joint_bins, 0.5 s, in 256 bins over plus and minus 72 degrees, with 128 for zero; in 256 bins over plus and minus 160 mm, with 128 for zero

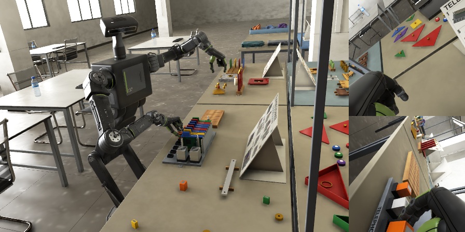R joints 41 29 -88 122 19 -40 -9, 294 95 55, 46 28 -84, -21 96 20, 18, tips 15 29 124, 24 61 126, 7 63 125, -10 43 55, -22 42 51. L joints 97 96 -72 122 76 -84 44, 379 450 336, 0 -1 -100, -94 -34 0, 35, tips 15 -12 124, 15 -81 126, 6 -43 74, -10 -41 66, -22 -39 59. Torso joints 461. Base. Camera 1171 -1151 756, -55 75 -36, 83 55 -10

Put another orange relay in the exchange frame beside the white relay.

144 117 123 123 149 108 131 10 128 128 128 128 128 128 128 128 128 128 128 128 128 128 128 128 128 128 128 128 128 128 92 128 128 128 128 128 128 128 128 128 128 128 128 128 128 128 127 128 128 128
